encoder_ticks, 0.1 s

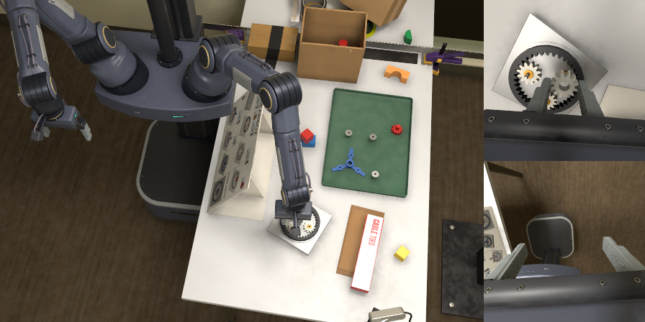R joints -14 11 5 95 -20 81 24, 409 -177 439, 0 0 -100, 0 -100 0, 110. L joints 31 51 -7 83 -17 36 -18, 458 466 73, 1 -1 -100, 7 -100 1, 39. Torso joints 585. Base. Camera 1100 454 1792, -44 -9 -90, -13 99 -4
1891,2176,2107,3133,1818,2967,2316,110,2403,2625,1967,2995,1853,2454,1840,39,585,0,0,2048

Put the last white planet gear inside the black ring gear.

1891,2176,2107,3133,1818,2967,2316,110,2419,2629,1980,2994,1857,2448,1822,0,585,0,0,2048
